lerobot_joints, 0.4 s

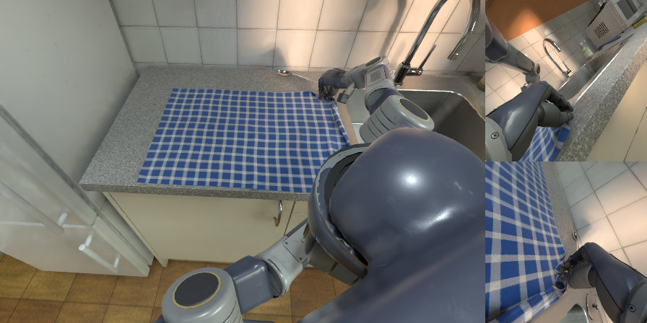R joints 71 76 -73 8 120 -51 -95, 454 -786 24, 20 -30 -93, 98 8 18, 0, tips 16 41 125, 22 54 127, 2 47 126, -12 47 122, -28 49 109. L joints -77 65 -59 14 -41 -11 97, 165 -551 24, 13 -59 -80, -13 79 -60, 0, tips 15 -40 125, 21 -52 126, 5 -52 126, -12 -47 122, -27 -49 109. Torso joints 627. Camera 88 -53 574, 47 -42 -77, -67 -75 0
{"right_j1.pos": 71.5, "right_j2.pos": 75.6, "right_j3.pos": -73.4, "right_j4.pos": 8.2, "right_j5.pos": 119.8, "right_j6.pos": -51.1, "right_j7.pos": -95.1, "right_grip.pos": 0, "right_thumb_x.pos": 15.6, "right_thumb_y.pos": 41.1, "right_thumb_z.pos": 125.0, "right_index_x.pos": 21.8, "right_index_y.pos": 53.7, "right_index_z.pos": 126.6, "right_middle_x.pos": 2.1, "right_middle_y.pos": 47.3, "right_middle_z.pos": 125.9, "right_ring_x.pos": -12.2, "right_ring_y.pos": 47.0, "right_ring_z.pos": 121.8, "right_little_x.pos": -27.8, "right_little_y.pos": 48.7, "right_little_z.pos": 109.1, "left_j1.pos": -77.4, "left_j2.pos": 64.7, "left_j3.pos": -59.1, "left_j4.pos": 14.4, "left_j5.pos": -40.9, "left_j6.pos": -10.9, "left_j7.pos": 96.7, "left_grip.pos": 0, "left_thumb_x.pos": 14.6, "left_thumb_y.pos": -40.5, "left_thumb_z.pos": 125.1, "left_index_x.pos": 21.3, "left_index_y.pos": -52.4, "left_index_z.pos": 126.3, "left_middle_x.pos": 4.8, "left_middle_y.pos": -52.2, "left_middle_z.pos": 126.2, "left_ring_x.pos": -12.4, "left_ring_y.pos": -46.9, "left_ring_z.pos": 122.0, "left_little_x.pos": -27.1, "left_little_y.pos": -48.5, "left_little_z.pos": 109.3, "t1.pos": 627.0}

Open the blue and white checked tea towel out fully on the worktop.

{"right_j1.pos": 78.8, "right_j2.pos": 76.2, "right_j3.pos": -84.2, "right_j4.pos": 27.0, "right_j5.pos": 115.8, "right_j6.pos": -39.2, "right_j7.pos": -69.1, "right_grip.pos": 0, "right_thumb_x.pos": 19.8, "right_thumb_y.pos": 78.2, "right_thumb_z.pos": 104.5, "right_index_x.pos": 18.7, "right_index_y.pos": 30.0, "right_index_z.pos": 116.1, "right_middle_x.pos": 5.5, "right_middle_y.pos": 36.8, "right_middle_z.pos": 119.8, "right_ring_x.pos": -12.2, "right_ring_y.pos": 47.4, "right_ring_z.pos": 121.8, "right_little_x.pos": -27.7, "right_little_y.pos": 49.4, "right_little_z.pos": 109.1, "left_j1.pos": -68.9, "left_j2.pos": 62.7, "left_j3.pos": -62.6, "left_j4.pos": 28.5, "left_j5.pos": -19.8, "left_j6.pos": -16.1, "left_j7.pos": 75.6, "left_grip.pos": 0, "left_thumb_x.pos": 19.7, "left_thumb_y.pos": -78.0, "left_thumb_z.pos": 105.6, "left_index_x.pos": 18.9, "left_index_y.pos": -31.0, "left_index_z.pos": 116.2, "left_middle_x.pos": 5.0, "left_middle_y.pos": -39.6, "left_middle_z.pos": 119.5, "left_ring_x.pos": -12.4, "left_ring_y.pos": -47.7, "left_ring_z.pos": 121.9, "left_little_x.pos": -27.0, "left_little_y.pos": -48.5, "left_little_z.pos": 109.4, "t1.pos": 626.6}
